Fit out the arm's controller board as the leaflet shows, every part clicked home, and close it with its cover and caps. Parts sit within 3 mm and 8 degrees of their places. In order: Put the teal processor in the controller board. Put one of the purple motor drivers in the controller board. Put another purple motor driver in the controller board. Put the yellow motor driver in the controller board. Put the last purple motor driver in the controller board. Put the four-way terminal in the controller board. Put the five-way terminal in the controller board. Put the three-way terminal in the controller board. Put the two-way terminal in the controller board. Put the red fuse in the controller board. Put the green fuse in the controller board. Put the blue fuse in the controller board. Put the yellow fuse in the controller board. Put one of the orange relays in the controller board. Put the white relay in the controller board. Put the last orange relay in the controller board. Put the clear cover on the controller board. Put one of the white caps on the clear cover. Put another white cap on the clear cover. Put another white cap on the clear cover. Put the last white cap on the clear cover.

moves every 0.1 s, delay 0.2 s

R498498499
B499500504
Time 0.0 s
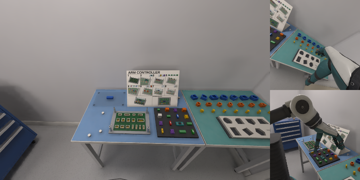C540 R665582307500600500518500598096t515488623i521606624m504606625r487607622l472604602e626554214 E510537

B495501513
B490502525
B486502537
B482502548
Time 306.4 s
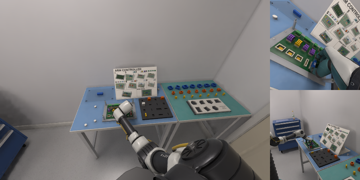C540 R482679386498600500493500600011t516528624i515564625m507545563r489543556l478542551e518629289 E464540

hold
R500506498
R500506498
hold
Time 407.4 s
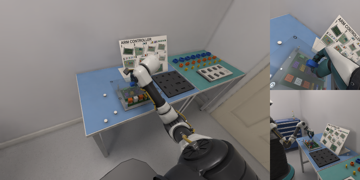C547 R511613370499600500464500593016t512529624i521559626m505560626r490543556l478542551e562614300 E464540

R512501501
R510502501
R508502501
R506501501
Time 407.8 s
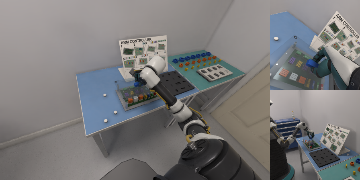C547 R517614371499600500464500593016t512529624i521559626m504560626r490543556l478542551e576606300 E464540

R504501500
hold
R501498499
hold
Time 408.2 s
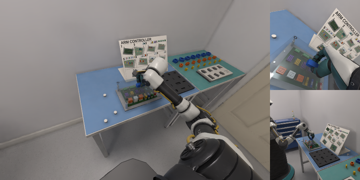C547 R520616372499600500464500593016t512529624i521559626m504560626r490543556l478542551e583602299 E464540

hold
R499498499
Rt506536484m501483491
hold
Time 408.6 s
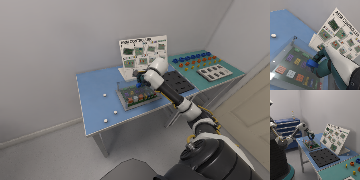C547 R521616372499600500464500593016t512529624i521559626m504560626r490543556l478542551e584601299 E464540

hold
hold
hold
R499497499
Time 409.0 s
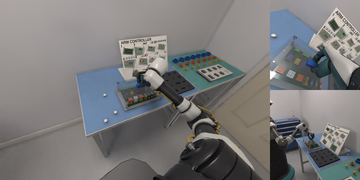C547 R521616372499600500464500593016t513529624i521559626m507560625r490543556l478542551e583602299 E464540

hold
hold
R499498499
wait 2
R499497499501500500500
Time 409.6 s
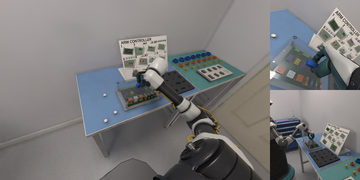C547 R520616372499600500464500593016t513529624i521559626m507560625r490543556l478542551e583602299 E464540

hold
R499498499502500500500
hold
R499498498502500499500
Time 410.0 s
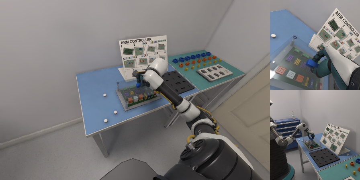C547 R520616372499600500464499593016t513529624i521559626m507560625r490543556l478542551e583602299 E464540

R498498498503500499500t506536484
R498498498503500500500
R498498499503500500500
R499498499
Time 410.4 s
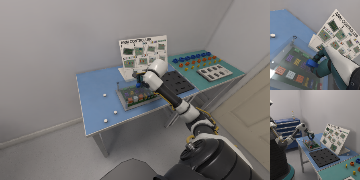C547 R520617372500600503464497593016t513529624i521559626m507560625r490543556l478542551e582604298 E464540

hold
hold
hold
hold
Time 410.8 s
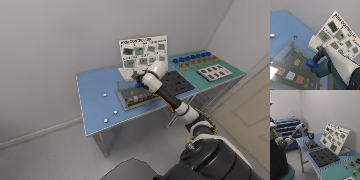C547 R520617372500600506464494593016t514529624i521559626m507560625r490543556l478542551e582605297 E464540

hold
hold
R499498499501499499500
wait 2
R500498498
R499499498500499499500
hold
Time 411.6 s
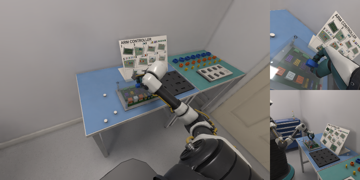C547 R520617372501600507463494593016t514529624i521559626m507560625r490543556l478542551e581605296 E464540

R499498499
R500498499501500499500
hold
hold
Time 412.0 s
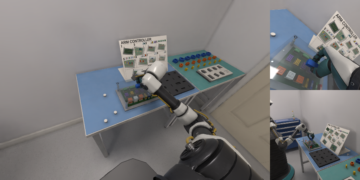C547 R520618372501600507462495592016t514529624i521559626m507560625r490543556l478542551e581606296 E464540

R499497498500499500500
hold
hold
hold
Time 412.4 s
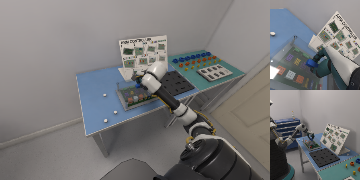C547 R520618372502600507462494592016t514529624i521559626m507560625r490543556l478542551e581606296 E464540

R500498499
R500499499
R500500499
R499500499
R499500499
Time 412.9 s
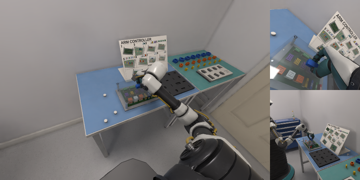C547 R520618372502600507461494592016t514529624i521559626m507560625r490543556l478542551e581606296 E464540

R499499499
R499499499
R499500499
R499500499t507536484i498478490m498483491
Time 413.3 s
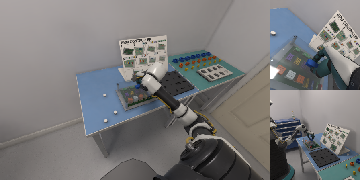C547 R520619372502600507461494592016t514529624i521559626m507560625r490543556l478542551e581607295 E464540

R499500498
R499500498i496480491
R498500498t504538483i492486494m500486493
hold
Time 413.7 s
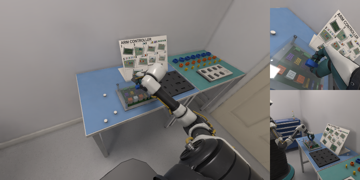C547 R520620372502600507462494592016t516527624i529557625m505559625r490543556l478542551e580608295 E464540

R499499499i496480491m501486494
R500500499
R499500499m500485493
R499500498i494482492m499484492
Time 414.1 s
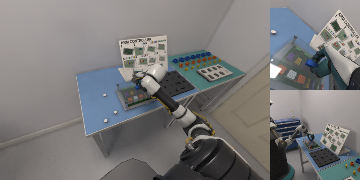C547 R520621372502600507461494592016t515528624i525559626m505559625r490543556l478542551e580608295 E464540

R499500498
R499500498
Ri495480491m500485493
hold
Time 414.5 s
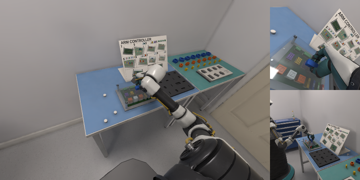C546 R520622372502600507461494592016t515528624i525558626m505559625r490543556l478542551e580609294 E464540

hold
R499497499i493482492
hold
hold
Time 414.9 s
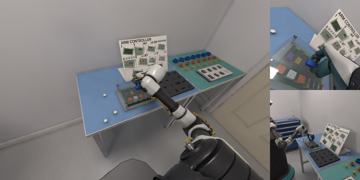C546 R520622372502600507462494592016t516528624i528558625m505559625r490543556l478542551e580608294 E464540

Ri495479490m500485492
hold
hold
R499497498t504538484i490483493
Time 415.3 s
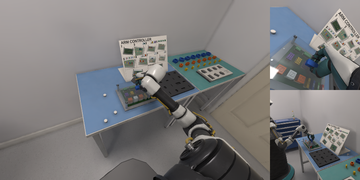C547 R520622373502600507461494592016t516528624i529557625m506559625r490543556l478542551e580608294 E464540

hold
Rt504538483i491481491
Rt505537484i493479490
hold
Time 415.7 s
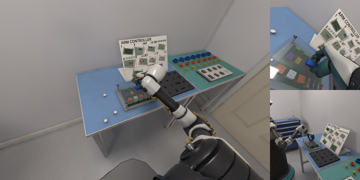C547 R520621372502600507461494592016t516528624i527559626m506560625r490543556l478542551e580608294 E464540

R499498499t503523492i495487495m499490496
Rt500505499i497498499m500499499
Rt499499500i498502500m500502500
Rt500497500i500504500m500504500
